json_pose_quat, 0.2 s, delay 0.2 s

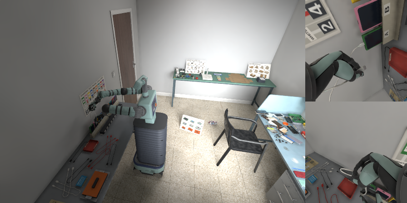R 540 283 1192, -21 68 -70, 98 19 -11, 0, tips 14 34 90, 16 45 91, 5 38 54. L 550 258 1009, 1 91 -41, -100 1 0, 1, tips 15 -30 104, 17 -45 105, 3 -43 105. Base. Camera -353 1381 2147, 18 -81 -55, -98 -21 -1
{"right": {"position": [0.540, 0.283, 1.192], "rotation": [0.331, -0.602, -0.698, -0.205], "gripper": 0.000, "thumb": [0.014, 0.034, 0.090], "index": [0.016, 0.045, 0.091], "middle": [0.005, 0.038, 0.054]}, "left": {"position": [0.550, 0.258, 1.009], "rotation": [0.387, -0.591, 0.596, 0.381], "gripper": 0.001, "thumb": [0.015, -0.030, 0.104], "index": [0.017, -0.045, 0.105], "middle": [0.003, -0.043, 0.105]}, "base": [0.000, 0.000, 0.000]}

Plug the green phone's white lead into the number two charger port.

{"right": {"position": [0.541, 0.282, 1.192], "rotation": [0.330, -0.602, -0.697, -0.208], "thumb": [0.015, 0.039, 0.089], "index": [0.017, 0.042, 0.090]}, "left": {"position": [0.551, 0.256, 1.009], "rotation": [0.387, -0.591, 0.595, 0.383], "gripper": 0.000, "thumb": [0.017, -0.060, 0.088], "index": [0.016, -0.025, 0.095], "middle": [0.004, -0.035, 0.100]}}
